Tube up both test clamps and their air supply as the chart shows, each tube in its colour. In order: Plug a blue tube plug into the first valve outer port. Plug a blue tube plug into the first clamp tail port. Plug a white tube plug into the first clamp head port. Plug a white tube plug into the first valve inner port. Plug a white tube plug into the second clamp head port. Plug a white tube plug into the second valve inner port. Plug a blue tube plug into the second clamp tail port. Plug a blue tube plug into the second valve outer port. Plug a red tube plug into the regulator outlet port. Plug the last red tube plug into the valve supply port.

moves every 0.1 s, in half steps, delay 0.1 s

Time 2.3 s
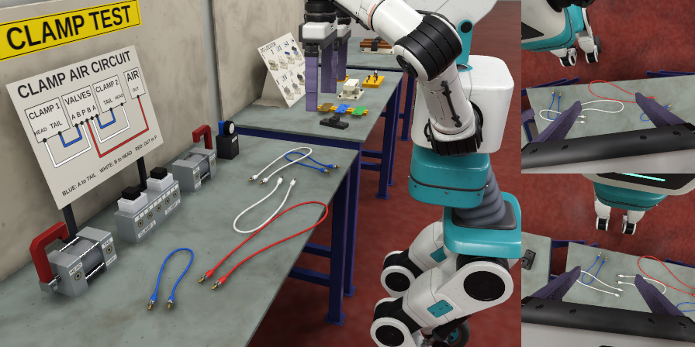C527 R551592571500600500465500406128e602538625 L529579497500600500465500406128e565538437

hold
B500500503
B500500509
B500500518
B500500528
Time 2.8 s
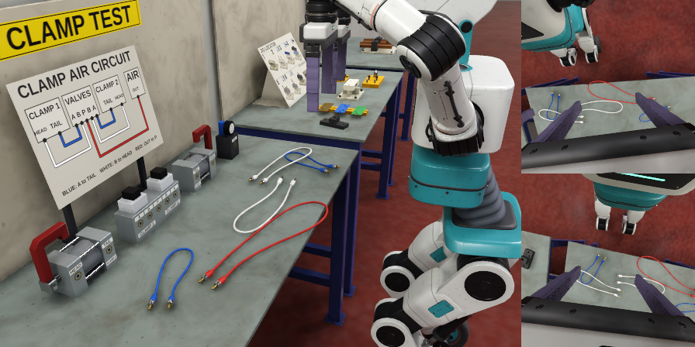C527 R550592570500600500467500406128e601538624 L530579495500600500467500406128e566538436

L501500498 B500500538
R499500497 B500500546
L501500498 B500500553
B500500559
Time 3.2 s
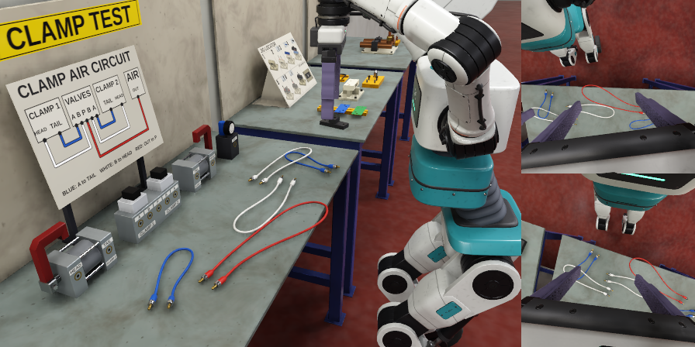C527 R546592559500600500479500402128e591538620 L535579483500600500479500402128e577538429

B500500566
B500500571
L501500498 B500500575
B500500578
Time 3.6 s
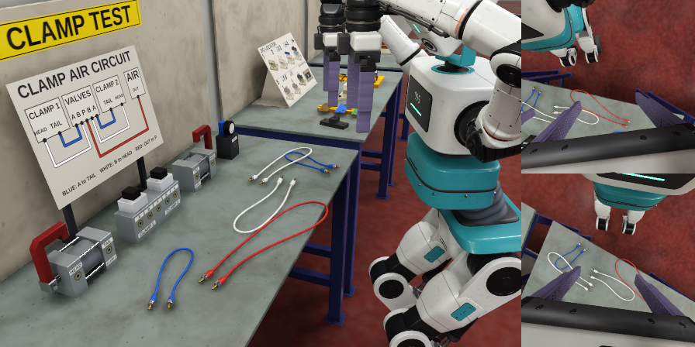C527 R542592540500600500499500400128e574538609 L546579463500600500499500400128e598539420

B500500580
B500500581
B500500581
B500500579
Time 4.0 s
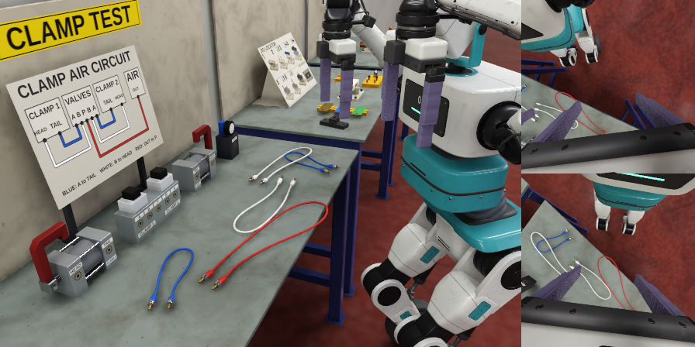C527 R542592517500600500523500403128e556538592 L565579444500600500523500403128e625539414

B500500576
B500500573
B500500569
B500500563
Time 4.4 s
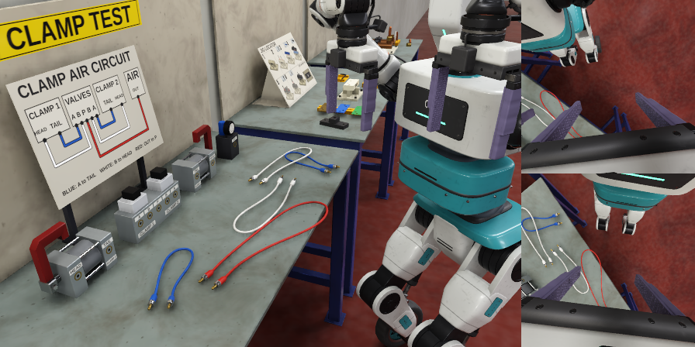C527 R547592496500600500545500411128e544538573 L587579430500600500545500411128e653539415

B500500556
B500500549
B500500541
L499500502 B500500533
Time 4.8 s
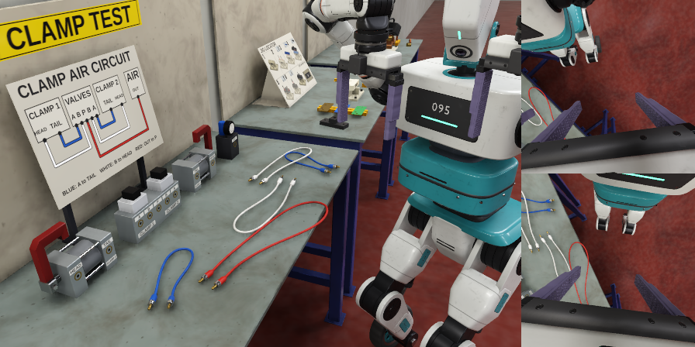C527 R554592483500600500559500419128e537538556 L604579424500600500559500419128e672539420

R499500502 L497500501 B500500524
B500500514
B502500505
B509500500
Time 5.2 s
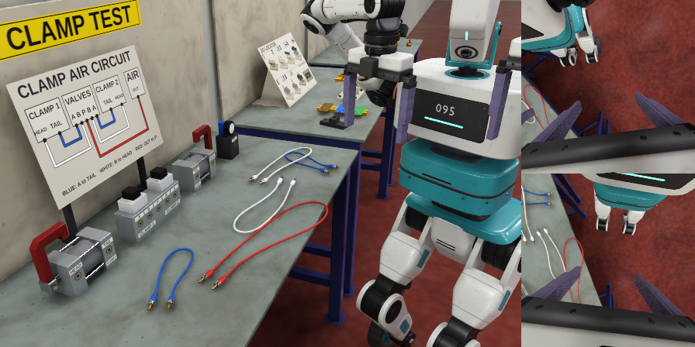C527 R557592478500600500564500423128e536538549 L610579422500600500564500423128e680539423

L498500499 B521500499
B535500500
B548500500
B556500500
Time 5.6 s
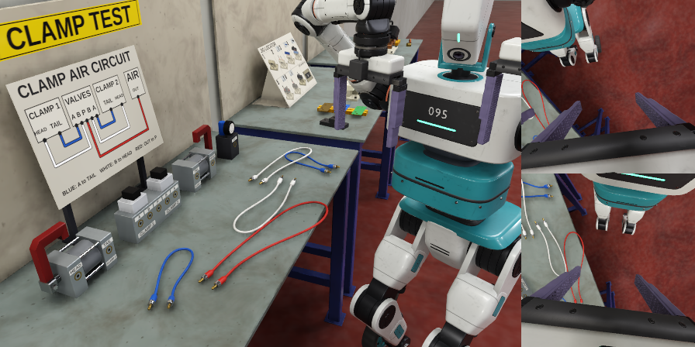C527 R546592469500600500564500423128e525538540 L599579413500600500564500423128e669538414

B559500499
B559500499
B555500500
B547500500
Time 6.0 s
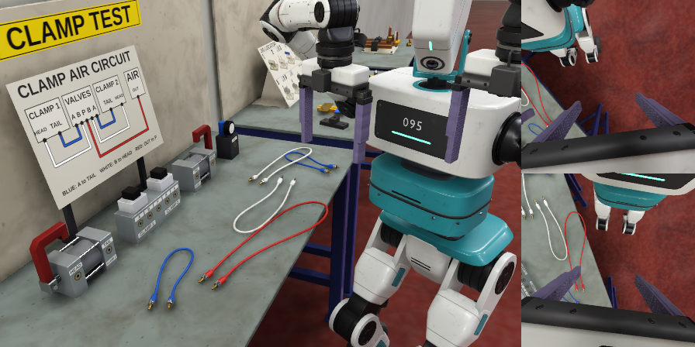C527 R528592455500600500564500423128e510538528 L581579399500600500564500423128e654538402

B536500500
B523500499
hold
B501500495
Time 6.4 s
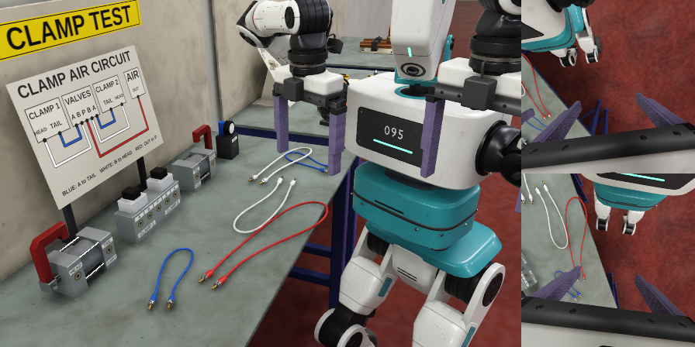C527 R517592445500600500564500423128e497538517 L570579389500600500564500423128e641538391

B500500485
B503500474
R496502501 B504500463
L497500501 B505500454
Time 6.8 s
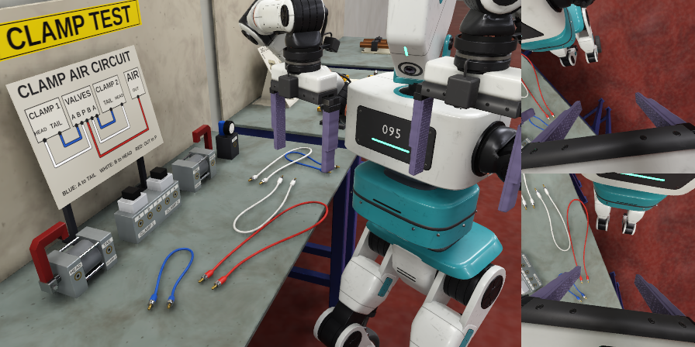C527 R514592450500600500559500419128e497538521 L564579391500600500559500419128e636538389

B506499445
L497500501 B507499438
R497500501 B508500432
B508500427
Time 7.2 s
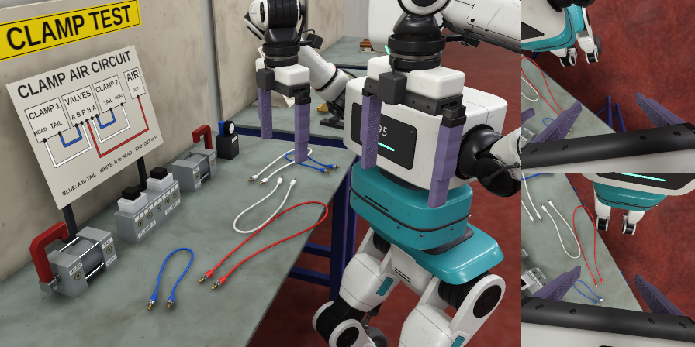C527 R505592464500600500544500410128e500538535 L544579397500600500544500410128e616538383

B508500424
B508499422
B508499421
B508499422
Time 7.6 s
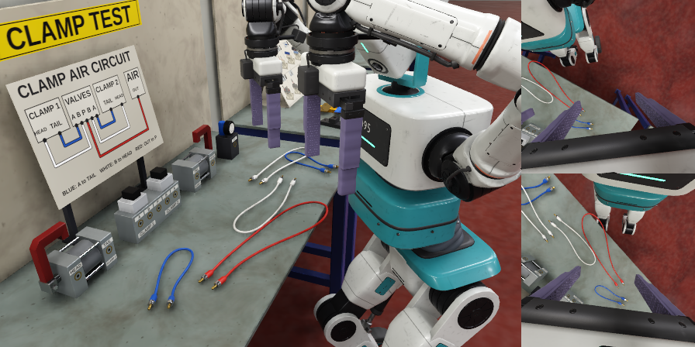C527 R497592484500600500522500403128e508538554 L519579410500600500522500403128e586538379

B507500425
R500500500 B507500430
B506499436
B506499443
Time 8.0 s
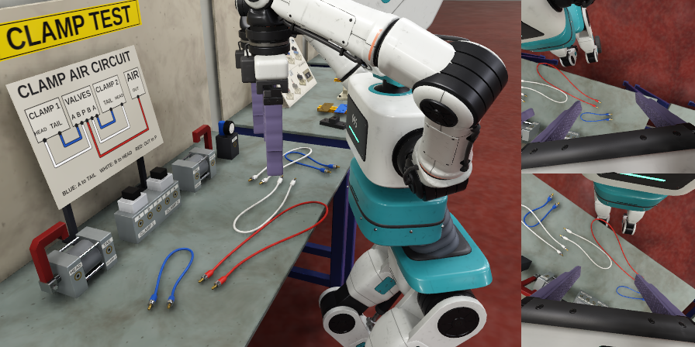C527 R494592504500600500500500400128e521538571 L499579427500600500500500400128e557538383

R500500500 B505500451
B504500460
B503500469
B502500480
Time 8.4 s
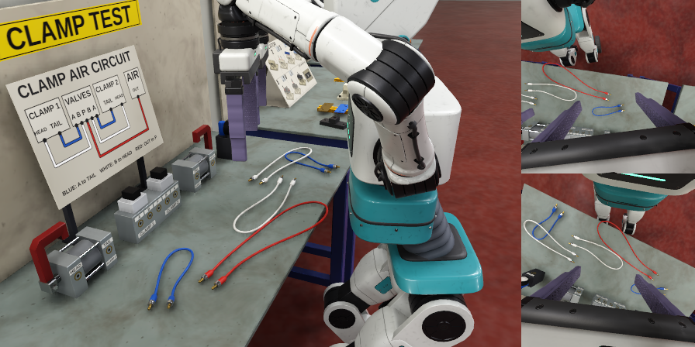C527 R494592517500600500486500401128e531538580 L488579440500600500486500401128e538538389

R501500498 L501500498 B501500491
L501500496
hold
hold
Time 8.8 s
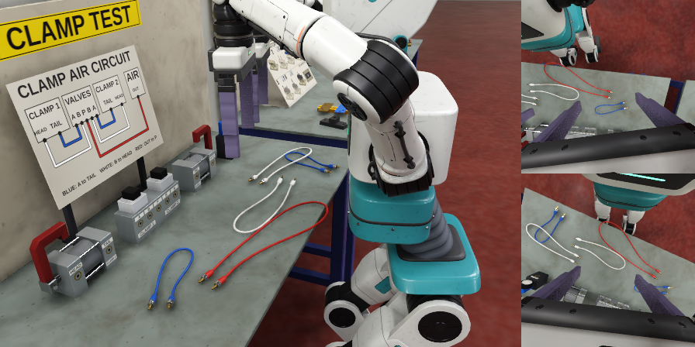C527 R494592519500600500484500401128e534538582 L486579442500600500484500401128e533538390

hold
hold
L500500500502498501500
L501502504506494500500
L502502507511490499500
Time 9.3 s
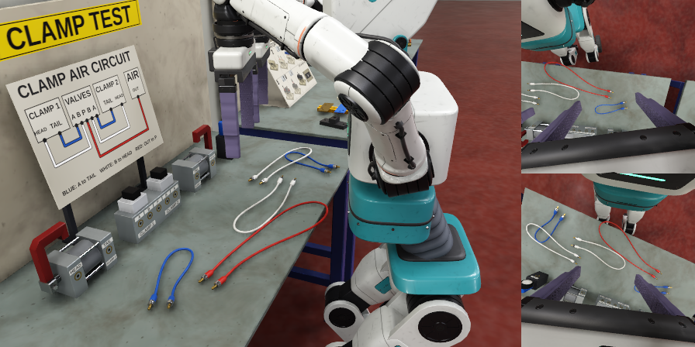C527 R494592519500600500484500401128e534538582 L486579443500600501485501401128e534539390

L501502511513484498500e514502490
L500502515520480498500e519504487
L501500517524476497500e519510479
L500498521529470494500e520514475
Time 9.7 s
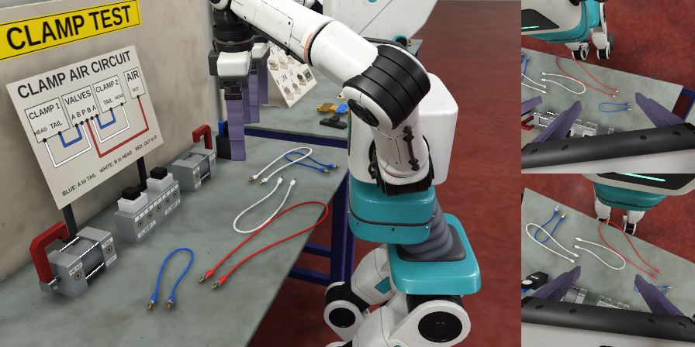C527 R494592519500600500484500401128e534538582 L487579445500599514498514401128e536539388

L499494525536464492500e525516472
L497488530541460490500e528520469
L494480532546456487500e527524467
L489472534550452482500e528530465
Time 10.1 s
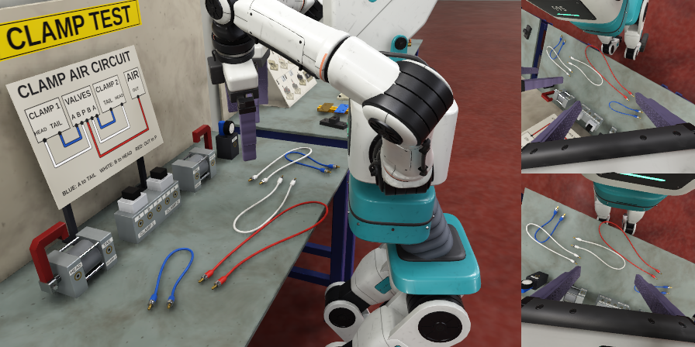C527 R494592519500600500484500401128e534538582 L486577451499591541526539412128e541543382

L486462533556450475500e528534465
L482450532562448469500e528540463
L475438526568448463500e528546463
L467428517573448454500e524552463
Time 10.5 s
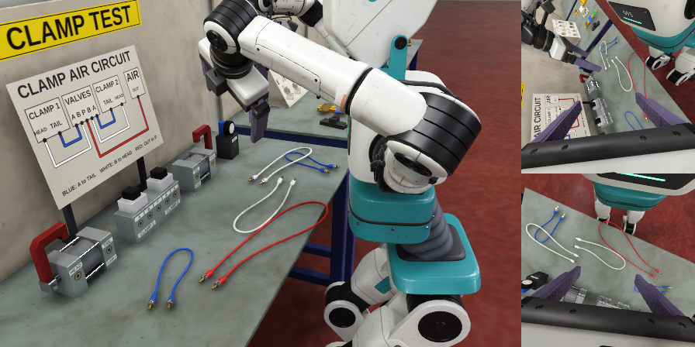C527 R494592519500600500484500401128e534538582 L482568458492566574564560453128e547550374

L458420506578450445500e521556465
L450416493584452438500e517562465
L441416475589458429500e512568468
L431422460592466420500e504570472
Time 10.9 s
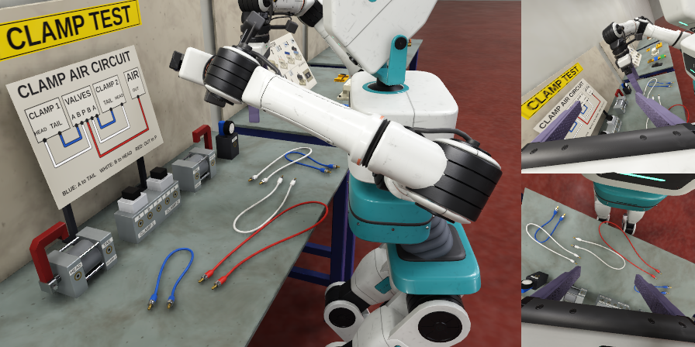C527 R494592519500600500484500401128e534538582 L473550458478519596593534515128e552562367

L420436446594472412500
L412456439596480406500
L403484436600488399500e479576487
L394518444600498393500e471578491
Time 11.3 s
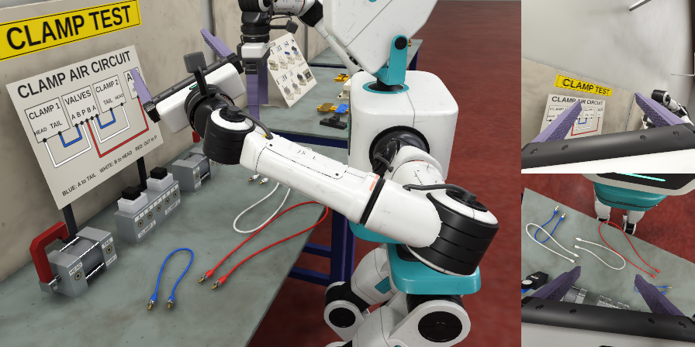C527 R494592519500600500484500401128e534538582 L455538446456473585582450527128e552577362

L392554462599506390500e463570497
L396588491596510385500e456564505
Re502498501 L406618525592516380500e448560511
L425646559585520375500e442554518
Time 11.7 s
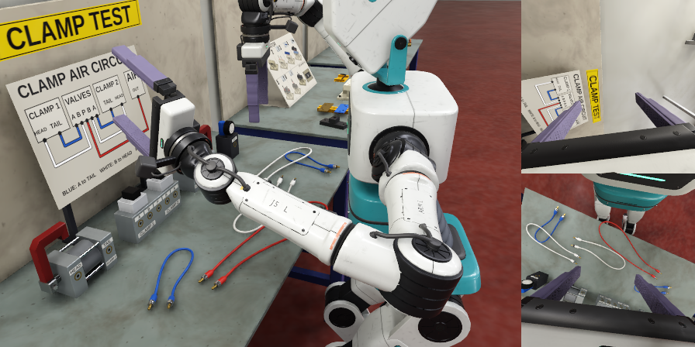C527 R494592519500600500484500401128e534538582 L433553440431466563514407465128e544592361

L446668592581522368500e432542525
L473682613570520369500e430530531
L497672610558512374500e434516532
L515660601549506377500e435502534
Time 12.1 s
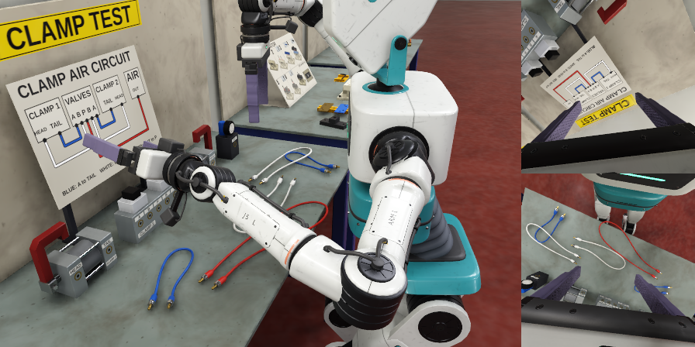C527 R494592519500600500484500401128e534538581 L423588460424502564438468428128e530602366

L519642579539496382500e439490534
L518624556530486390500e443484535
L515604534524476396500e447478536
L510586514519468403500e451466535
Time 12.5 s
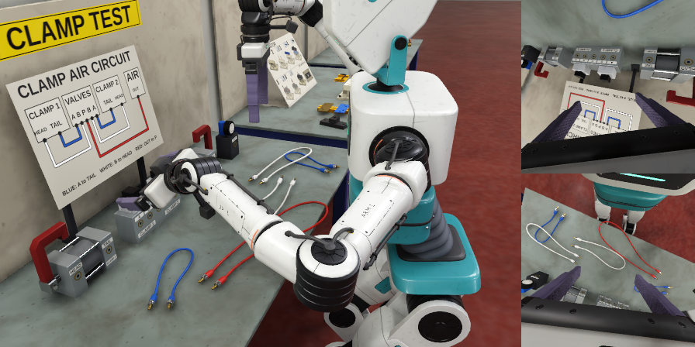C527 R494592519500600500484500401128e534538581 L427618476440543567449544426128e517601373

Re500502500 L508572500513462412500e458460533
Re500500500 L509558490506458420500e462458534
L514548481500454427500e466452536
L520542470493452435500e473452532
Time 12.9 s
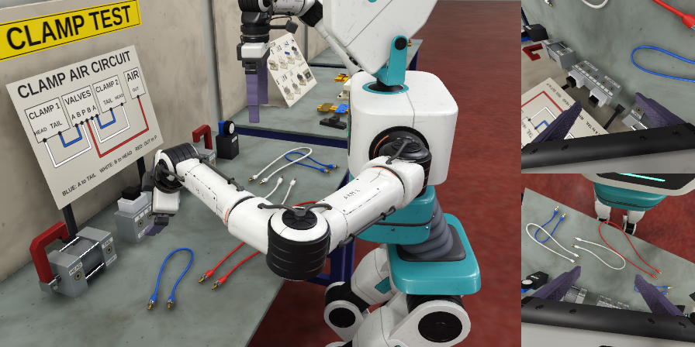C527 R494592519500600500484500401128e534538581 L429633476459571557510566426128e508593381

L524536462484452443500e478452531
L527528454477452451500e482450530
L528520444473452458500e487448529
L528514436469452465500e489452530
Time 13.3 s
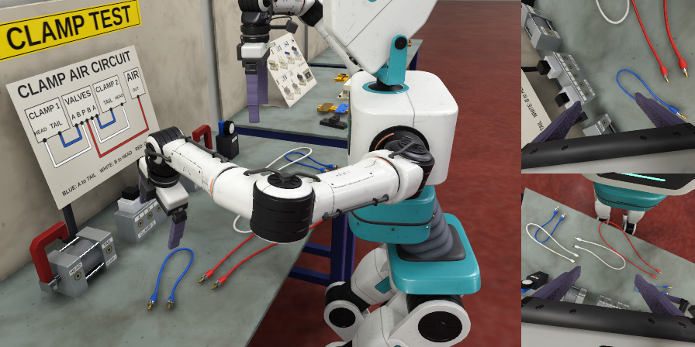C527 R494592519500600500484500401128e534538581 L434640467475590535560543433128e503582387

L528506429464454474500e491454531
L527496427464456481500e496452528
L525488426464458487500e499456525
L523482425463460491500e499462525
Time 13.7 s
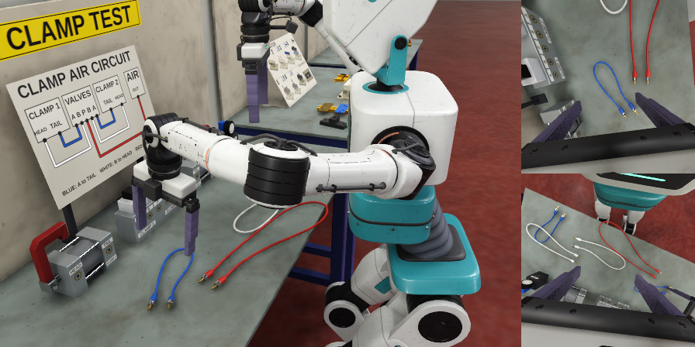C527 R494592519500600500484500401128e534538582 L441640451487599504586514452128e501572393

L520476429464462493500e499466523
L518472434468466496500e502468521
L518472443471470499500e503472518
L515472450474474502500e503476516
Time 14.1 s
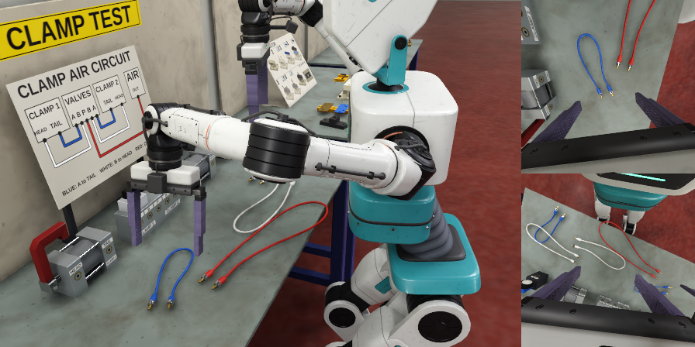C527 R494592519500600500484500401128e534538582 L445635436494597477597501476128e501564398

L513474458476478503500e502480513
L511478466480482502500e503482511
L508482475487488502500
L505488485491492501500
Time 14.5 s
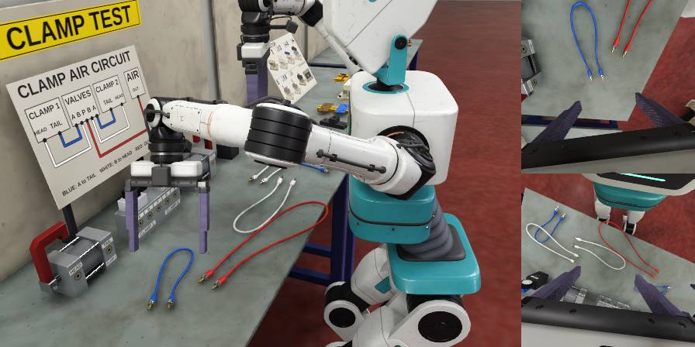C527 R494592519500600500484500401128e534538582 L448630428497592461600500491128e502559400

L502494492
hold
L500500500
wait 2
L487520507501500498460
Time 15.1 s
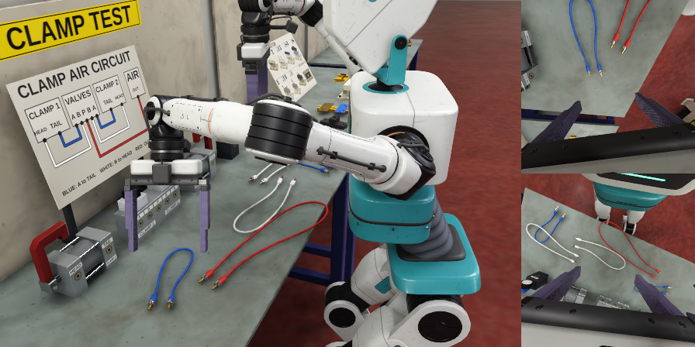C527 R494592519500600500484500401128e534538582 L449629426497591458600500494128e502558401

L473542513501500498460
L459564519500500500460
L451578523500500500460
L449586524500500500460e462542549
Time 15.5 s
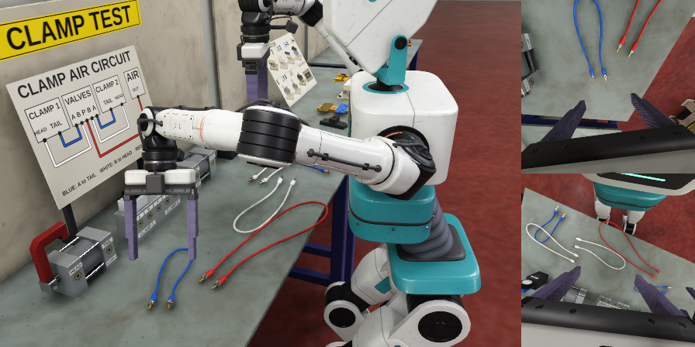C527 R494592519500600500484500401128e534538582 L443637429498591459600499494097e498562405

L453586523501500503460e466548542
L471566514501500503460e478550518
L491544503499500502480
L498522499
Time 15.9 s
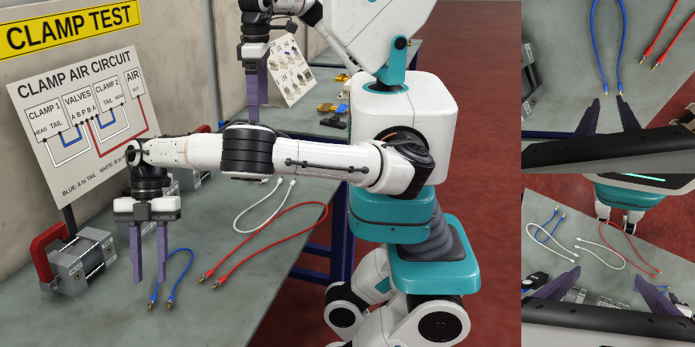C527 R494592519500600500484500401128e534538582 L434654433499591459600499495031e490573414

hold
hold
hold
L500510500
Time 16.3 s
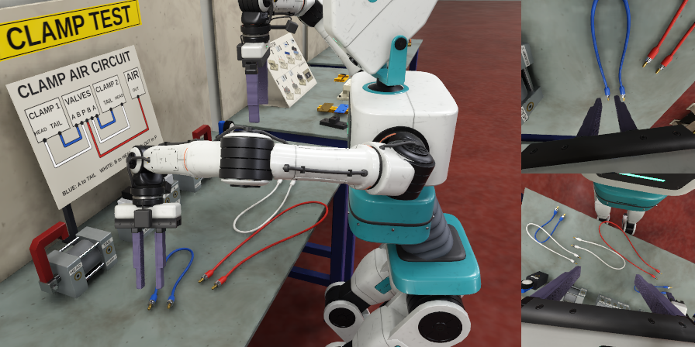C527 R494592519500600500484500401128e534538581 L434657433498591458600500495030e490575414

L500522500
L500534500
L500540500
L502534501
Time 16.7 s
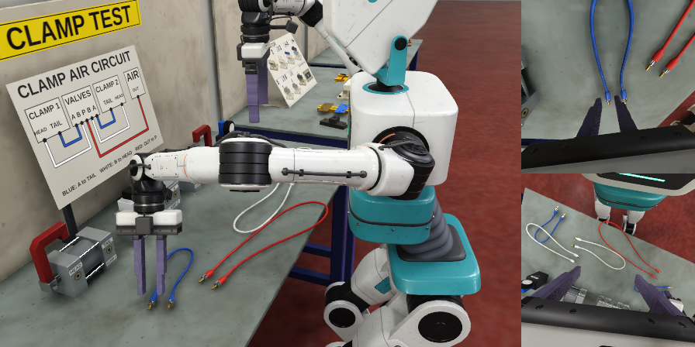C527 R494592519500600500484500401128e534538581 L434662433498591458600500495030e489577414

L500520500
L500508500
hold
L500502500
hold
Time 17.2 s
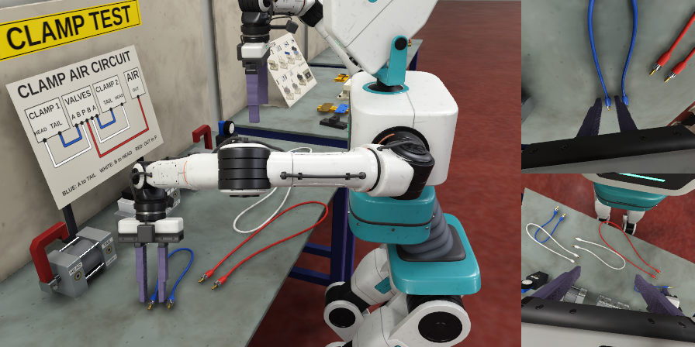C527 R494592519500600500484500401128e534538581 L434666433498591458600500495030e488580414

L500502500500500500470
hold
hold
hold
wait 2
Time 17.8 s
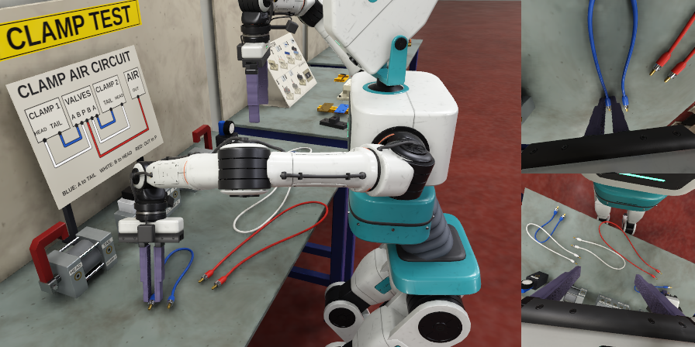C527 R494592519500600500484500401128e534538582 L434666433498591458600500495013e488580414

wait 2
L500476500
L499452502500504500500
L500442521502524501500
L500450542503546499500e513462493
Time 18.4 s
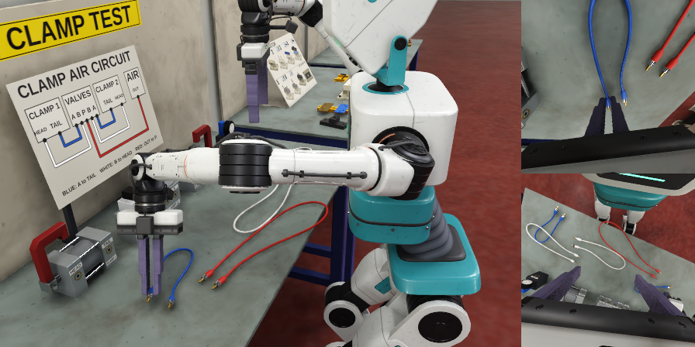C527 R494592519500600500484500401128e534538581 L434660434496591459600500491013e489577413

L498466554501560498500e509470497
L499480558501564498500e508480494
L499490558503566499500e507486490
L500494561503568499500e507490490
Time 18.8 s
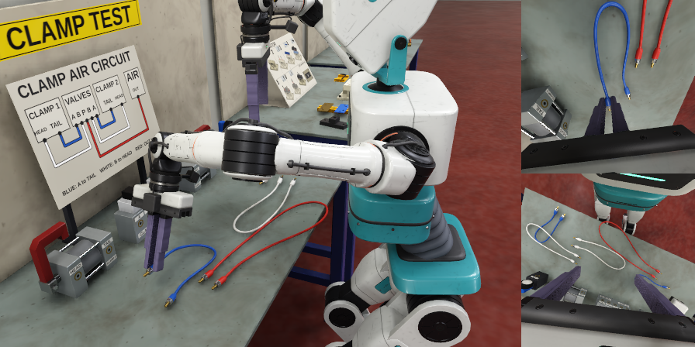C527 R494592519500600500484500401128e534538582 L434653445479591465586500448013e491571412

L500498561503568499500e505496489
L500498561503566499500e505498489
L500498561503566499500
L500498561501566498500
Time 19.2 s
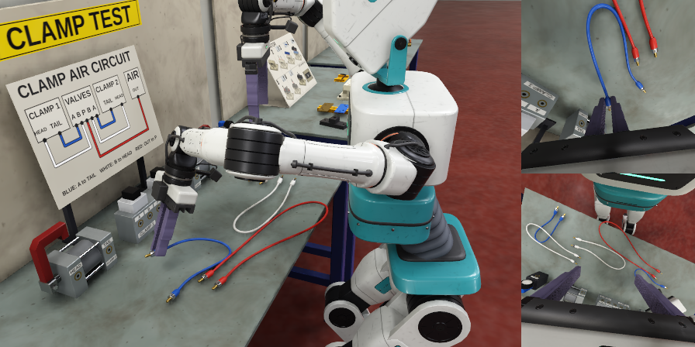C527 R494592519500600500484500401128e534538582 L434652459466592481549500413013e493570409

L498500560501566498500
L498500560501568498500
L496500561501568498500e499506497
L493502563501566498500
